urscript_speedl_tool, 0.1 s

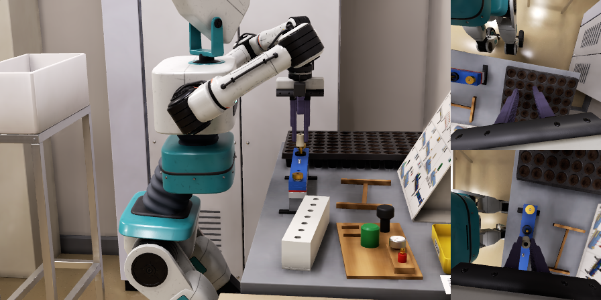R 196 467 1905, 0 100 0, 99 0 -13, 20. L 221 443 2181, 0 100 0, -17 0 98, 38. Base. Camera 615, -1 25 97, 100 3 0

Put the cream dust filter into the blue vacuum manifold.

speedl(in_tool([0.039, 0.003, 0.005, 0.00, 0.00, 0.00]), a=5) # right
rq_move(255) # right
speedl(in_tool([0.000, 0.000, 0.000, 0.00, 0.00, 0.00]), a=5) # left
rq_move(179) # left
set_base([0.000, 0.000, 0.00])
